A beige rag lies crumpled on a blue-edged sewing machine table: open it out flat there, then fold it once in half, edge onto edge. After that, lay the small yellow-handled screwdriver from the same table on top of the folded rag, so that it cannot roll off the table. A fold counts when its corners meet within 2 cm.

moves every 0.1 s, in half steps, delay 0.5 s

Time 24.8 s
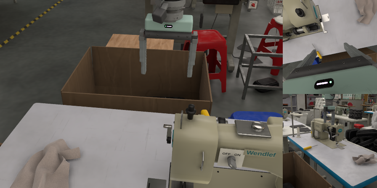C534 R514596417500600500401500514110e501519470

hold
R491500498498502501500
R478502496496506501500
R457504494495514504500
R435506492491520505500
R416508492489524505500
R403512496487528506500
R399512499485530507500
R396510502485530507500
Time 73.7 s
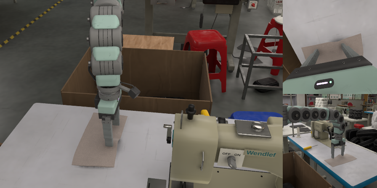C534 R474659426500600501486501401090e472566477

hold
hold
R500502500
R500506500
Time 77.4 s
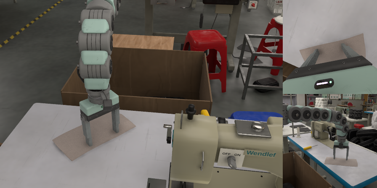C534 R466661426500600500420500440090e468567477

R492510507502524499500
R492510507502524499500
R493510504500524500500e494510502
R492510507500524500500
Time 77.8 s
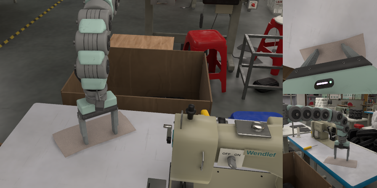C534 R464661426500600500412500452090e466566477

R492510507500524500500
R491510505500524500500
R491510505500524500500
R491510505500524500500
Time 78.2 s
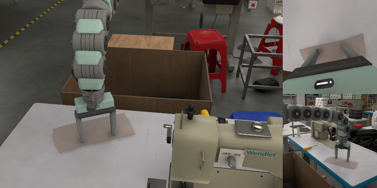C534 R462661426500600500405500470090e466566476

R491510505500524500500
R491510505500524500500
R491510505500522500500
R493510506500522500500
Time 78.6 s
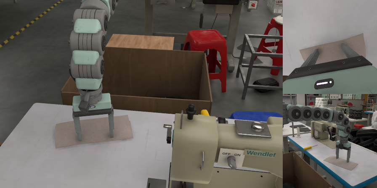C534 R460661426500600500401500487090e464566477

R493510506500518500500
R495510506500512500500
hold
hold
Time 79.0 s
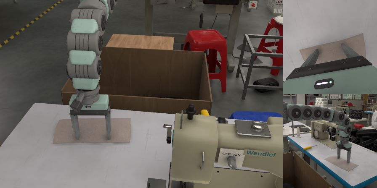C534 R458661426500600500400500503090e463565476

hold
B496500500
B485500500
B469500500
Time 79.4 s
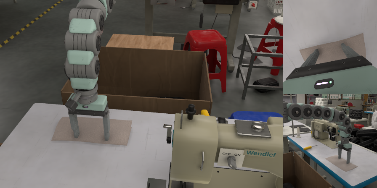C534 R457661426500600500401500514090e463564476

B456500500
B448500500
B446500500
B450500500
B460500500
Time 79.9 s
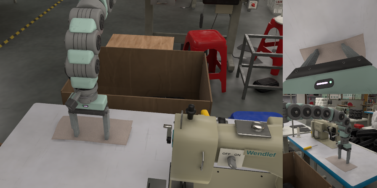C534 R457661427500600500401500514090e463564479

B475500499
B490500499
hold
hold
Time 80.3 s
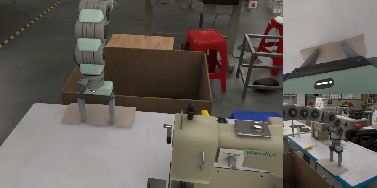C534 R460661450500600500401500514090e466564500

hold
hold
hold
R501500502
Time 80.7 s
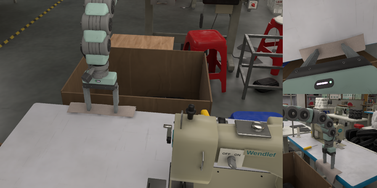C534 R462661463500600500401500515090e468564513

hold
R500504500
R500508500
R500508500
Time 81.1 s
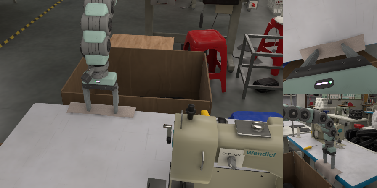C534 R461661462500600500401500515090e468564512

R500510500
hold
hold
hold
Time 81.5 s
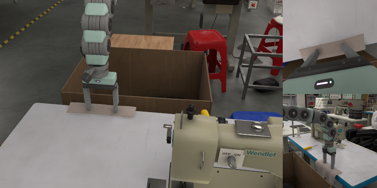C534 R461661462500600500401500515090e467564512

B501500500
B502500500
B503500500
B504500500
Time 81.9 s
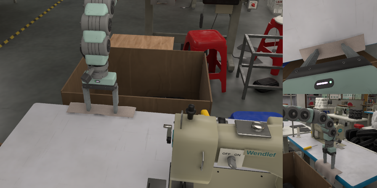C534 R461661462500600500401500515090e468564512

B506500500
B508500500
R502510501 B509500500
B510500500
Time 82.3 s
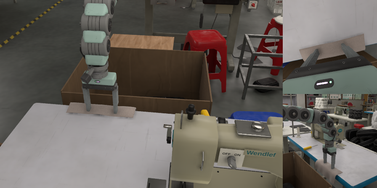C534 R461661462500600500401500515090e467564512

B511500500
B513500500
B514500500
B514500500
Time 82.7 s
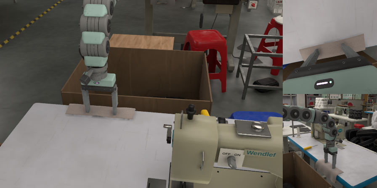C534 R461661459500600500401500515090e467564509

B514500500
B515500499
B516500499
B516500500
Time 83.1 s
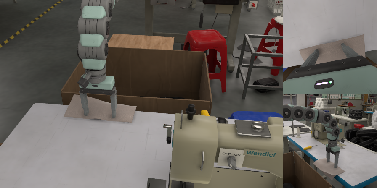C534 R460661455500600500401500515090e466564504

B516500500
B516500500
B516500500
B516500500
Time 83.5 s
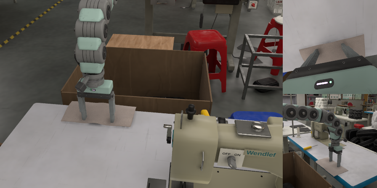C534 R459661449500600500401500515090e465564498

B515500500
B514500500
B513500500
B513500500
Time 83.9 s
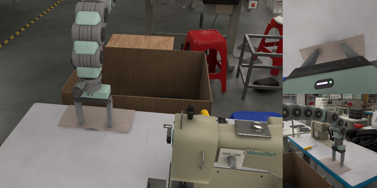C534 R458661441500600500401500515090e464564491

B512500500
B510500500
B508500500
B507500499
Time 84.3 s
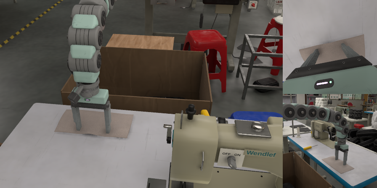C534 R457661434500600500401500515090e463564484

B506500499
B505500500
B503500500
hold
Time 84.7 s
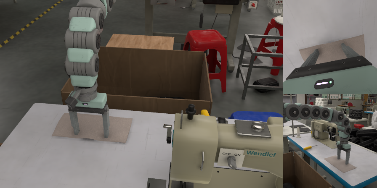C534 R456661429500600500401500515090e462564479

hold
R501490502
R501476502
R498454501500500500500
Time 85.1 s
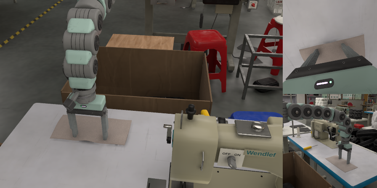C534 R455661427500600500401500515090e462564476

R498438501500500500520
R500426500
R502420499
R502420501
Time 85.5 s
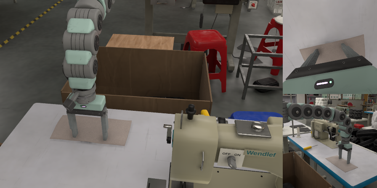C534 R456661427500600500401500515090e462563476

R501426504
R501440504
R502458501
R502476501
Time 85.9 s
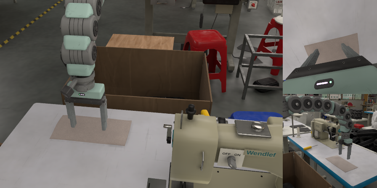C534 R455649427500600500401500515090e461551477

hold
hold
hold
hold
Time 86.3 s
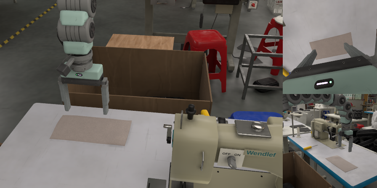C534 R455635427500600499401500515110e462538478

R515502500e503512503
R531506499e505530509
R558512499500498500500e513552515
R579514497e526566511
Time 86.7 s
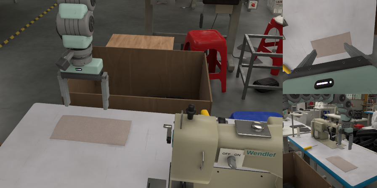C534 R456631428500600500401500515110e462536478

R597518496e543556504
R603520496
R605520494
R607520495
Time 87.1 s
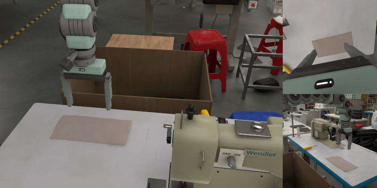C534 R459631427500600500401500515110e463539479

R606518499
R605518502499500498466
R604518506
R606516512500496500500
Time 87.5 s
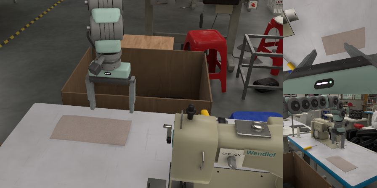C534 R478634427500600500401500514110e472549480

R606514518500490500500
R606512525500486500500
R601510530500484500500
R600508535500484500500
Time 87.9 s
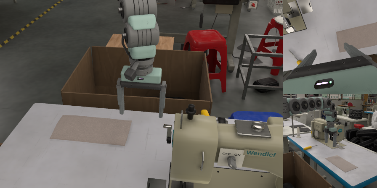C534 R497638427500600500401500514110e486552478

R601508539500484500500
R599510537499484498500
R588520536499486498500
R572532531502490499500
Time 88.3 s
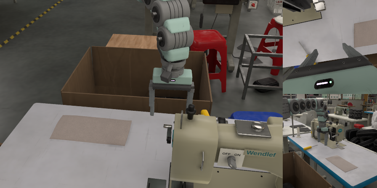C534 R522641431500600500400500508095e501553479

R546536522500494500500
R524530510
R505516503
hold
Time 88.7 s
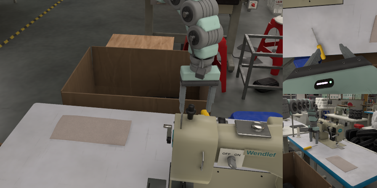C534 R544643439500600500400500496076e515555483

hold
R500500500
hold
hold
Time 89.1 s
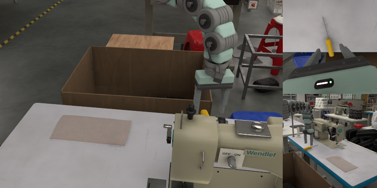C534 R554650444500600500400500491076e523558485

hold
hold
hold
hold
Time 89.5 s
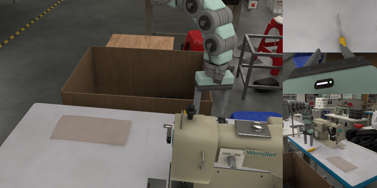C534 R555651444500600500400500491076e523559485

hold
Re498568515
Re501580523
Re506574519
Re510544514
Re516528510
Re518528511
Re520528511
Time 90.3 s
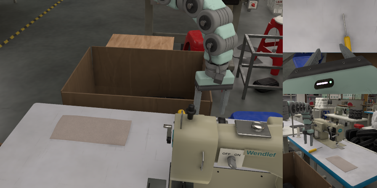C534 R555650443499600499400499490076e523561486

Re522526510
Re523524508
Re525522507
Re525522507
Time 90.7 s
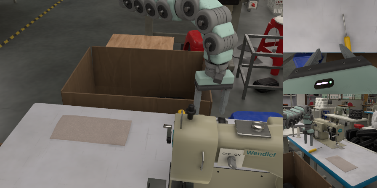C534 R555650443500600499400500491076e524573489

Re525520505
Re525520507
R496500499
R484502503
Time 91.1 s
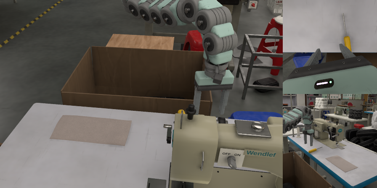C534 R555650444500600500400500492076e528578492

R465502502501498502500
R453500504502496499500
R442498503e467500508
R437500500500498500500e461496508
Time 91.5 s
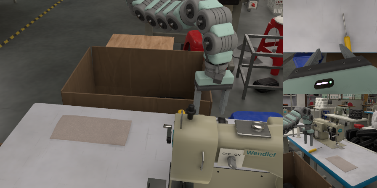C534 R555650444500600500400500492076e533583493

R449500503
R463500503500498500500
R480500502
hold
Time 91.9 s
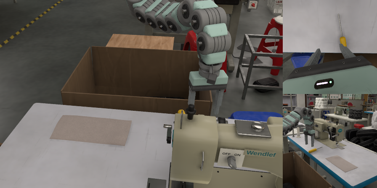C534 R550651444500600500400500490076e531584495

hold
hold
hold
hold
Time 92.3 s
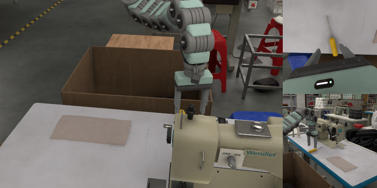C534 R538651445501600500401501489076e525584497

R502500499
hold
hold
R500502500
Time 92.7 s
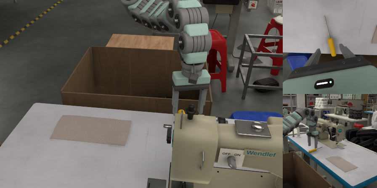C534 R537651444500600500401500488076e525584497

R498510499500498500500
R495520497e502516499
R493534498e508530500
R496542499501500502500e508532500
R497540503
R498530501
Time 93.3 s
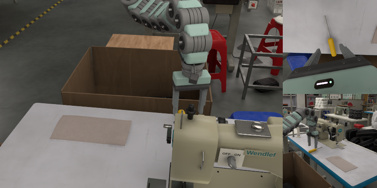C534 R537651444500600500401500488076e525584497

R500516500
hold
hold
hold
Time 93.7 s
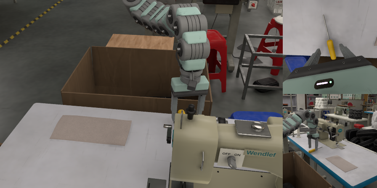C534 R536657444500600500401500488076e526589496

R500500500500500500460
R500500500500500500460
R500500500500500500460
hold
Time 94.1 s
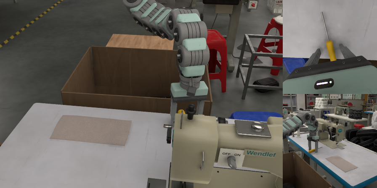C534 R536661444499600501401499487076e526591497

R500500500500500500460
R500500500500500500460
R500500500500500500461
hold
hold
